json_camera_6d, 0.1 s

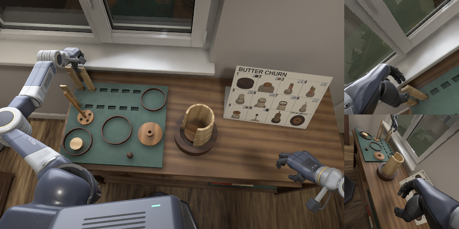R 387 191 833, 0 39 92, -54 -77 33, 32, tips 15 23 124, 24 70 126, 6 70 125, -10 40 66, -22 38 59. L -425 -225 1136, 0 39 92, -6 92 -39, 31, tips 15 -24 124, 23 -69 126, 6 -70 126, -10 -40 66, -21 -39 60. Base. Camera 1195, 0 -39 -92
{"right": {"position": [0.387, 0.191, 0.833], "rotation": [-0.839, 0.500, -0.213, -0.543, -0.773, 0.326], "gripper": 0.032, "thumb": [0.015, 0.023, 0.124], "index": [0.024, 0.070, 0.126], "middle": [0.006, 0.070, 0.125], "ring": [-0.010, 0.040, 0.066], "little": [-0.022, 0.038, 0.059]}, "left": {"position": [-0.425, -0.225, 1.136], "rotation": [0.998, 0.055, -0.022, -0.059, 0.920, -0.388], "gripper": 0.031, "thumb": [0.015, -0.024, 0.124], "index": [0.023, -0.069, 0.126], "middle": [0.006, -0.070, 0.126], "ring": [-0.010, -0.040, 0.066], "little": [-0.021, -0.039, 0.060]}, "base": [0.000, 0.000, 0.000]}

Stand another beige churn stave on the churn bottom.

{"right": {"position": [0.387, 0.191, 0.833], "rotation": [-0.839, 0.500, -0.214, -0.543, -0.774, 0.326], "gripper": 0.032, "thumb": [0.015, 0.023, 0.124], "index": [0.023, 0.071, 0.126], "middle": [0.006, 0.069, 0.125], "ring": [-0.010, 0.040, 0.066], "little": [-0.021, 0.038, 0.060]}, "left": {"position": [-0.424, -0.218, 1.157], "rotation": [0.998, 0.055, -0.022, -0.059, 0.920, -0.387], "gripper": 0.031, "thumb": [0.015, -0.024, 0.124], "index": [0.023, -0.069, 0.126], "middle": [0.006, -0.070, 0.126], "ring": [-0.010, -0.040, 0.066], "little": [-0.021, -0.039, 0.059]}, "base": [0.000, 0.000, 0.000]}
